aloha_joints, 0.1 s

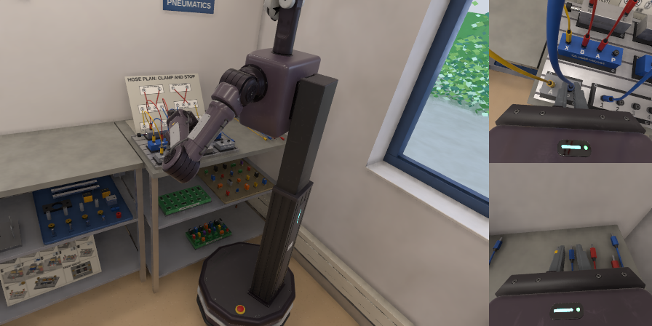R joints 7 44 -2 67 -14 -20 -131, 616 -579 889, 77 -28 -57, -34 -94 -1, 22. L joints 3 47 -32 125 -39 -61 82, 441 150 925, 57 -10 -82, -17 -98 0, 11. Torso joints 815. Base. Camera -458 1032 1612, 43 -75 -51, -82 -56 14
[0.055, 0.828, -0.567, 2.186, -0.680, -1.067, 1.437, 0.10, 0.123, 0.763, -0.028, 1.173, -0.253, -0.346, -2.280, 0.20, 0.815, 0.000, 0.000, 0.000]

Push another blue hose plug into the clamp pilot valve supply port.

[0.056, 0.831, -0.572, 2.185, -0.668, -1.067, 1.432, 0.00, 0.121, 0.763, -0.027, 1.174, -0.252, -0.346, -2.280, 0.20, 0.815, 0.000, 0.000, 0.000]
